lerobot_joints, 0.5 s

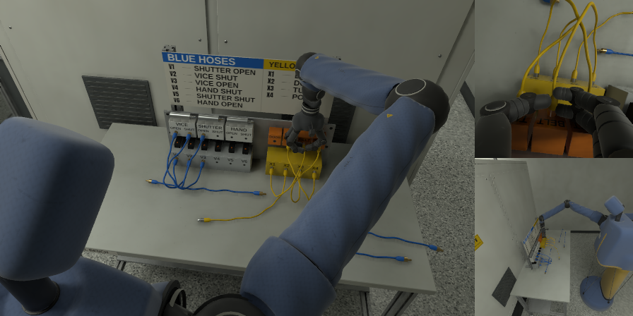R joints 108 36 -125 78 -70 20 35, 898 -379 146, -2 0 -100, -9 100 0, 3, tips 0 -16 159, 15 8 160, -15 13 160. Torso joints 762. Base. Camera -105 -270 1073, 70 10 -71, 14 -99 0
{"j1.pos": 108.1, "j2.pos": 36.2, "j3.pos": -125.4, "j4.pos": 77.6, "j5.pos": -70.1, "j6.pos": 19.5, "j7.pos": 35.2, "grip.pos": 2, "thumb_x.pos": 0.0, "thumb_y.pos": -15.6, "thumb_z.pos": 159.2, "index_x.pos": 15.2, "index_y.pos": 7.6, "index_z.pos": 160.1, "middle_x.pos": -15.2, "middle_y.pos": 13.0, "middle_z.pos": 160.0, "t1.pos": 761.8, "forward.pos": 0.0, "left.pos": 0.0, "turn_left.pos": 0.0}

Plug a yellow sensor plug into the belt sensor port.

{"j1.pos": 108.4, "j2.pos": 36.8, "j3.pos": -125.1, "j4.pos": 79.1, "j5.pos": -70.5, "j6.pos": 18.9, "j7.pos": 36.2, "grip.pos": 0, "thumb_x.pos": 0.0, "thumb_y.pos": 5.1, "thumb_z.pos": 145.1, "index_x.pos": 15.2, "index_y.pos": -8.5, "index_z.pos": 150.1, "middle_x.pos": -15.2, "middle_y.pos": -3.2, "middle_z.pos": 151.0, "t1.pos": 761.6, "forward.pos": 0.5, "left.pos": -0.1, "turn_left.pos": 0.0}
